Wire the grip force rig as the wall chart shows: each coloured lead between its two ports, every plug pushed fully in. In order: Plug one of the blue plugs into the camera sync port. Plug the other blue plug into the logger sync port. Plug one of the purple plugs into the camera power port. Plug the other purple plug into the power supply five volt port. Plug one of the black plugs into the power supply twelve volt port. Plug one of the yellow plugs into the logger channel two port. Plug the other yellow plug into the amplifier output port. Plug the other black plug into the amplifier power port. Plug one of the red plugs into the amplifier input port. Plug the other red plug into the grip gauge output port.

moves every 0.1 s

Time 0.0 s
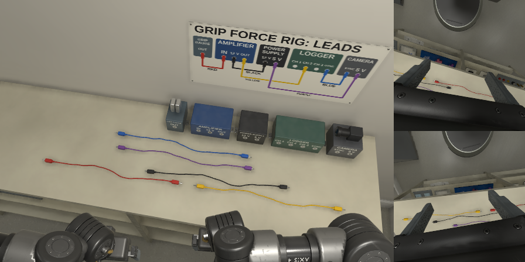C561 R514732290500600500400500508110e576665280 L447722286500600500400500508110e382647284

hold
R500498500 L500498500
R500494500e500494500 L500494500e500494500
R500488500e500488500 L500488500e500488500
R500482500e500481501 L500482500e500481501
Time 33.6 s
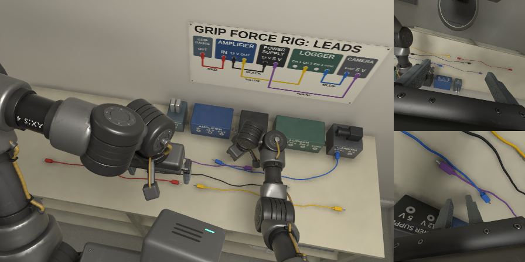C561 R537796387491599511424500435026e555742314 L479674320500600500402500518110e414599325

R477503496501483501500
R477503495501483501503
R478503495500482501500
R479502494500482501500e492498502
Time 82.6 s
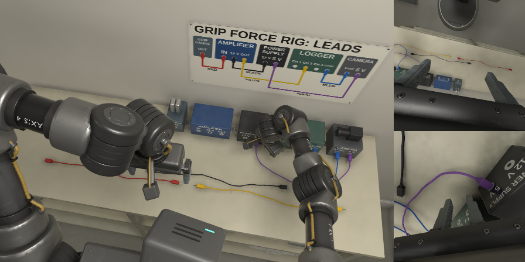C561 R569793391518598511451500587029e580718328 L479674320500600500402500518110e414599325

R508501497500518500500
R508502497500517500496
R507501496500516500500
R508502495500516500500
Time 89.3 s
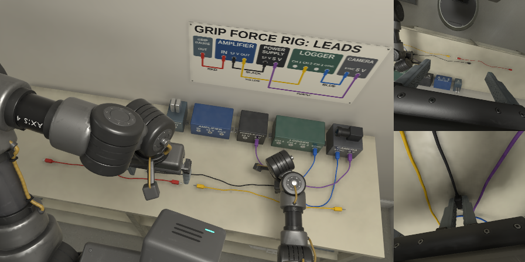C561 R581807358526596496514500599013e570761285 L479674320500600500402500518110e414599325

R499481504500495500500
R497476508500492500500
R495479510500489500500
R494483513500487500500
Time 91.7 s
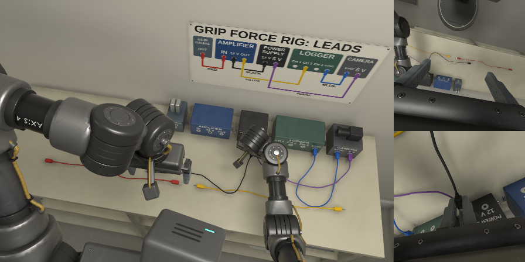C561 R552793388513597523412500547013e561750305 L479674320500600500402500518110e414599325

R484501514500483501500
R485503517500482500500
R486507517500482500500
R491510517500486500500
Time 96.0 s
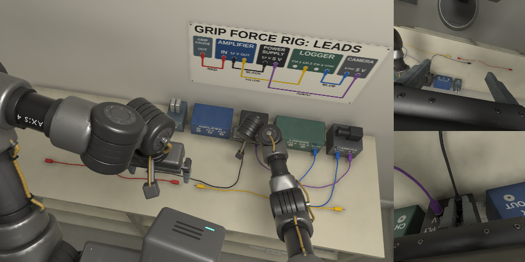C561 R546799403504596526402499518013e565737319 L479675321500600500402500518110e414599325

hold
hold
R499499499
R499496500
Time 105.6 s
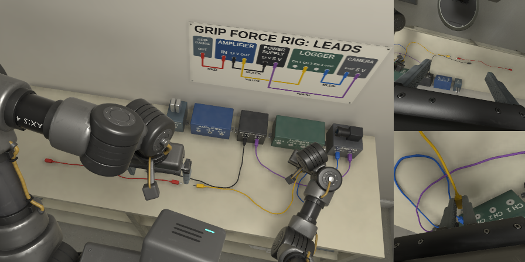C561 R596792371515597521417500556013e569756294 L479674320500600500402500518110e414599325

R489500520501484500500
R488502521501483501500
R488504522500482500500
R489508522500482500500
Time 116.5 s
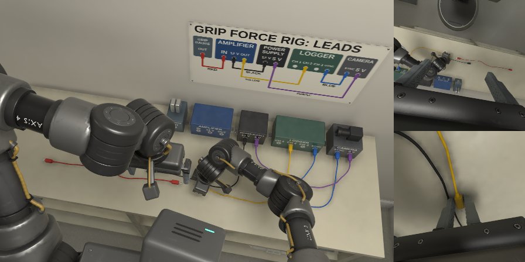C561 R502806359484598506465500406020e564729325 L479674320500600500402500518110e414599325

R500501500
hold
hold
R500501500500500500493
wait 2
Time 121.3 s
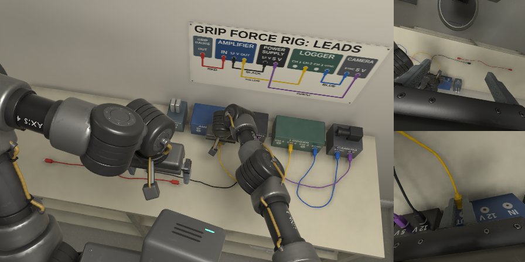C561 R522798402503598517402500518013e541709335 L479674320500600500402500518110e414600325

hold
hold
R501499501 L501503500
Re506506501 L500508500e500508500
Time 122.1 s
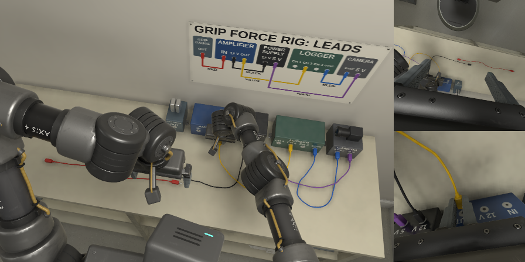C561 R523798402503598517402500518013e545714336 L479682320500600500402500518110e414606325

Re508512503 L500518499e500518500
R500500499e505510502 L500514499e500515500
R500500499 L499510500
hold
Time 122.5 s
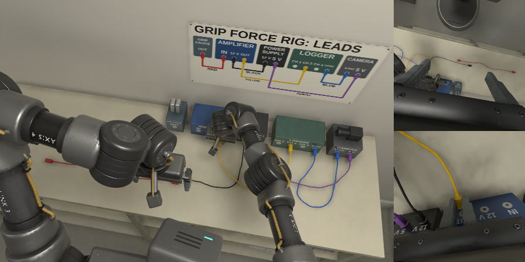C561 R522798402503598517402500518013e548718336 L479687320500600500402500518110e414612325

hold
hold
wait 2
R500500502
R500500504
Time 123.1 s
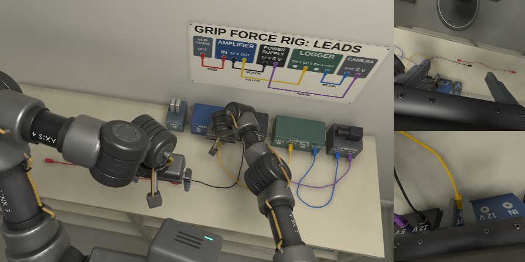C561 R523798402503598517402500518013e548718336 L479687320500600500402500518110e414612326

R501500505
R501500505
R501500505
R500500505e494497501
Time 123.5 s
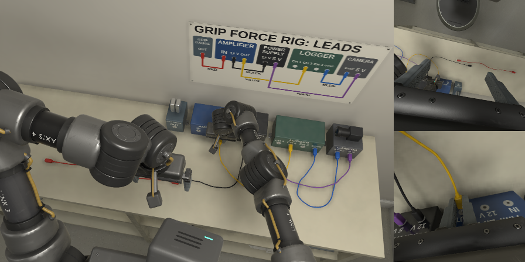C561 R523798404503599517402500518013e544715337 L479687320500600500402500518110e414612326

R501500506
R501500506
hold
hold
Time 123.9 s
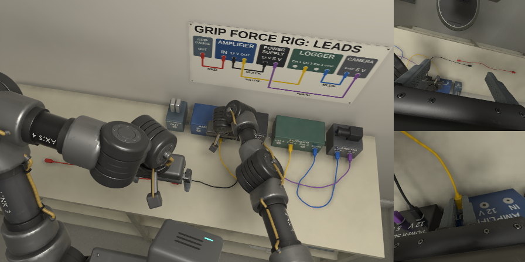C561 R523798405503599517402500518013e542714337 L479687320500600500402500518110e414612325

L500500500
hold
hold
R500500503e501502500
R501501505
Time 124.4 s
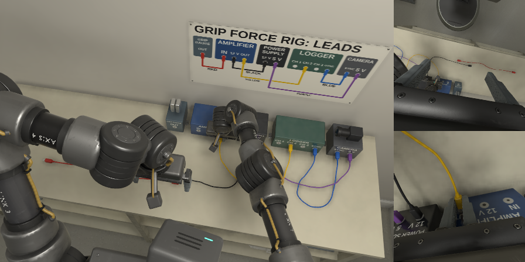C561 R523798405503599517402500518013e542714337 L479687320500600500402500518110e414612325

R501500507
R501500508e498498500
R501500509
R502500511
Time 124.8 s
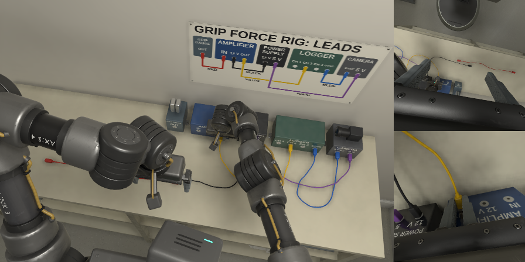C561 R523798407503599516402500518013e541713337 L479687320500600500402500518110e414612325

R502501511
R502501510e504505499
hold
hold
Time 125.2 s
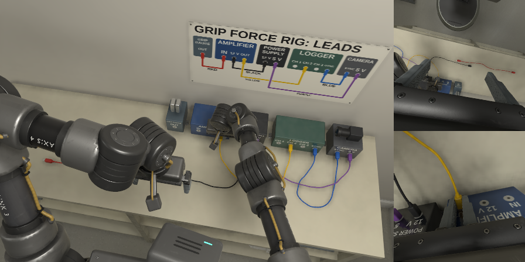C561 R523798407503599515402500518013e541713337 L479687319500600500402500518110e414612325

hold
hold
R502501508e505505499
R501501506
R500501504e510512498
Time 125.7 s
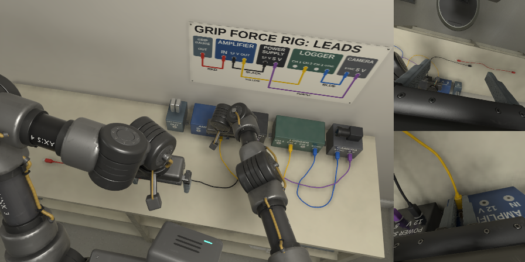C561 R523798407503599516402500518013e542714337 L479687319500600500402500518110e414612325

R500501502
R499500499
R499500498
R499500497
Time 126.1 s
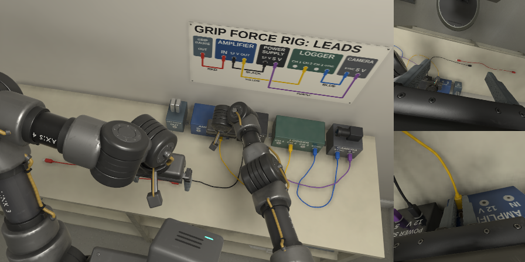C561 R523798407503598517402500518013e545718336 L479687321500600500402500518110e414612325

hold
R499500497500500500500
hold
hold
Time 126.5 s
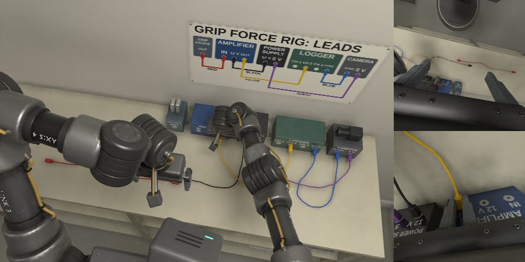C561 R523798407503598518402500518013e546719336 L479687321500600500402500518110e414612325

R499500497499500500515
R499500497499500500514
hold
hold
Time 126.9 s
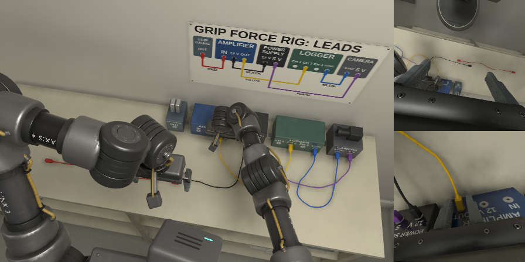C561 R523798406504598517402500518027e546719336 L479687320500600500402500518110e414612325

R500497500
R500492499
R500487499
R501485498
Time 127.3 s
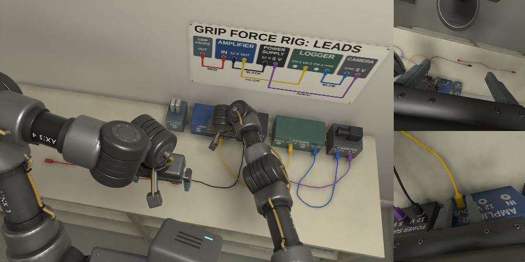C561 R523795406503598517402500518027e547718336 L479687320500600500402500518110e414612325

R501488498
R501493499
hold
hold
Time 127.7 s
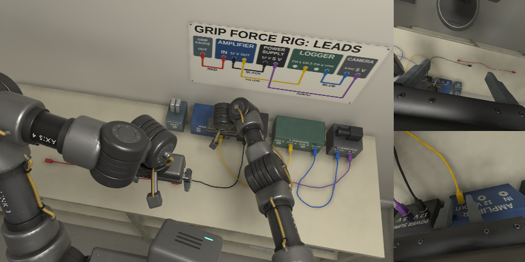C561 R523793406503598517402500518027e548718337 L479687320500600500402500518110e414612325

hold
hold
hold
R505495493502499500505
R511490486504499500507
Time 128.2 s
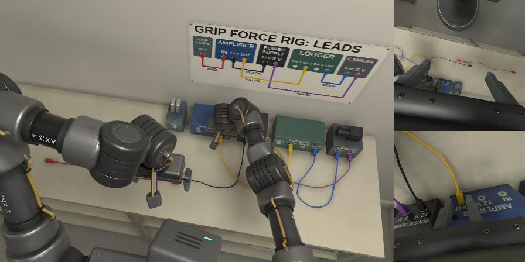C561 R524791404503598519402500518027e549718337 L479687320500600500402500518110e414612325

R516490483505499499500
R515490487505499500500
R511490493505499500500e526496500
R511492491e531478506
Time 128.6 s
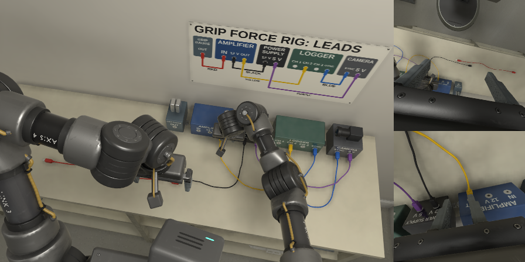C561 R529787400503596526401499516034e561726334 L479687320500600500402500518110e414612325

R512494488501500499500e532472507
R516496482501500499503e534480502
R522492478503499499500e544485497
R530490472505498499507e553487492
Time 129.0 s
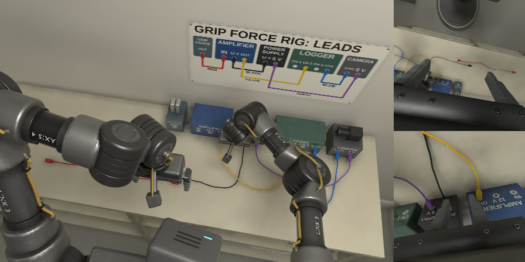C561 R534786395505596529401500516037e574717335 L479687320500600500402500518110e414612326

R534489469506498499500e556488487
R535488469506498499503e554485484
R536489471506498500500e551481483
R537490471506499500503e550477481
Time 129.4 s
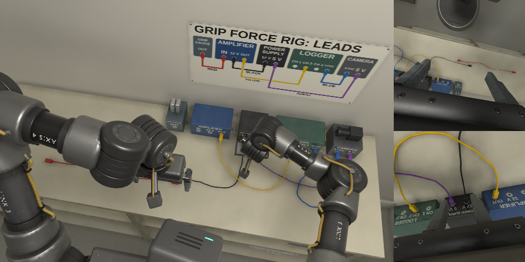C561 R549781382505592538401500513047e595712329 L479687320500600500402500518110e414612325

R538490471506499500500e548474479
R538489471505498499500e545471477
R539491471505498499500e543473474
R540491472505498500505
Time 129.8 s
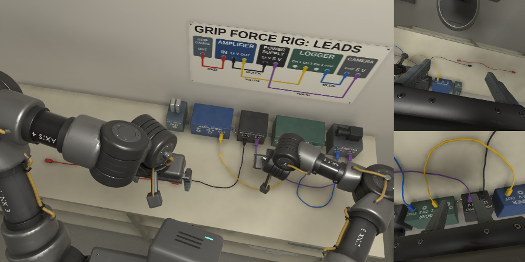C561 R563777371505589545401500511052e613702321 L479687320500600500402500518110e414612326

R540494472505499500500
R541494472504499500500e541496459
R542495473504498499500
R543495475503498499503
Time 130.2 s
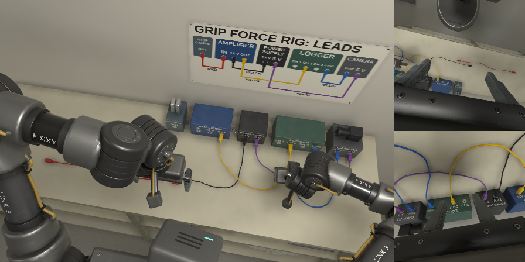C561 R579775361505586550400500509055e629700306 L479687320500600500402500518110e414612325

R539496478503499500500
R533498482502499500500
R525500486502499500500
R517500491
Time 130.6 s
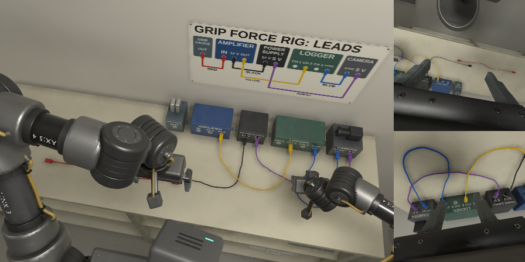C561 R591774354504585553400500508055e639700289 L479687320500600500402500518110e414612325

R509500495
hold
R500500500
hold
hold
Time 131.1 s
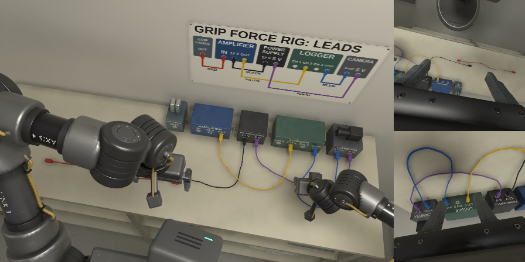C561 R592774353504585553400500508055e641700285 L479687320500600500402500518110e414612325

R500497500e500494500 L500497500e500495500
R500490500e500487500 L500489500e500488500
R500480500e500479500 L500480500e500480500
R499473500e500475500 L500474499e500476499
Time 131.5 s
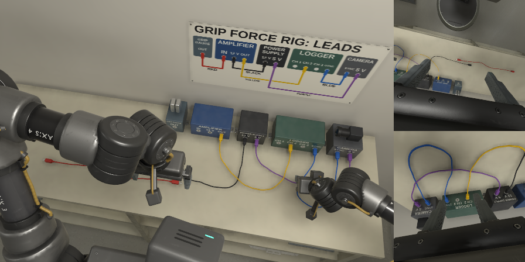C561 R592770353504585553400500508055e641696285 L479682320500600500402500518110e414608325

R499469500e500473501 L500470499e500474497
R500473500e500475501 L500473499e500475498
R500477500e500477500 L500477500e500477500
R500483500e500480499 L499483500e501479504
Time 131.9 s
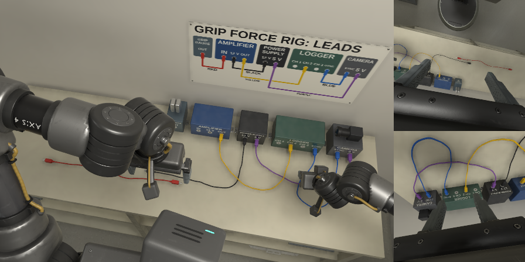C561 R592759353504585553400500508055e641686286 L479672320500600500402500518110e414599324

R500490500 L500490501
hold
hold
hold
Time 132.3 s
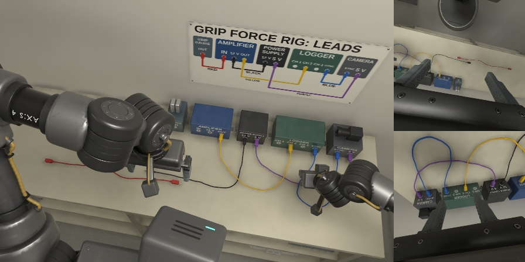C561 R592758353504585553400500508055e641683285 L479671320500600500402500518110e414596325

hold
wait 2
L500500500
L502502501500499499500
L505504502499497498500
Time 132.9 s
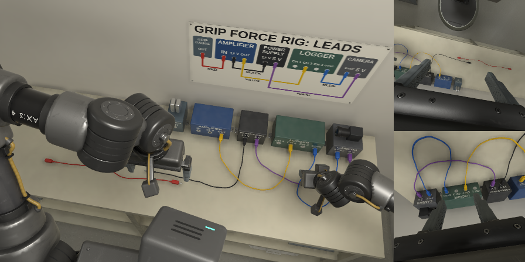C561 R592758353504585553400500508055e641683285 L479671320501600500402500518110e414596325

L508506502498496497500
L510507503498495496500e502510516
L512509504498494495500
L514511505497492494500e503517522
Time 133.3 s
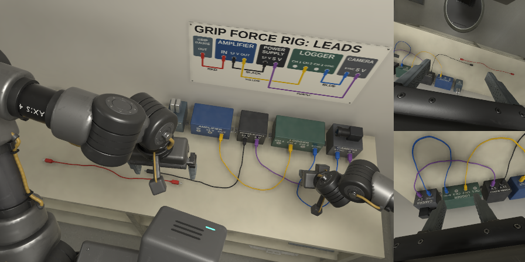C561 R592758353504585553400500508055e641683285 L483673321505600498401505511110e415599330

L517513505496491493500
L520513505495490492500e504525526
L522514505494488491500
L524516505493486491500e505533530
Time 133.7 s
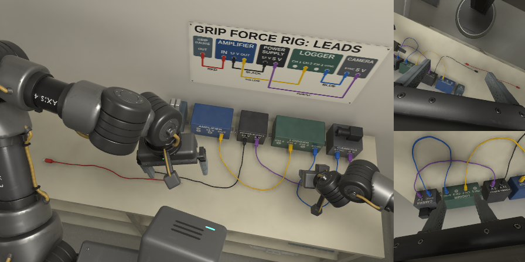C561 R592758353504585553400500508055e641683285 L490679323515599493401515498110e416608340

L525517505491484490500e505536530
L527517504490483490500e505541531
L528517504488481489500e503544529
L529517505487479489500e503548528
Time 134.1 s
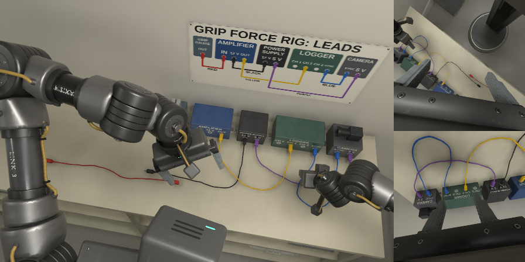C561 R592758353504585553400500508055e641683285 L500685325530594485407526473110e419623351

L530517505485477488500e502552526
L531518505483475488500e502557525
L530518506480474489500e502561522
L530517508478472489500e501564518
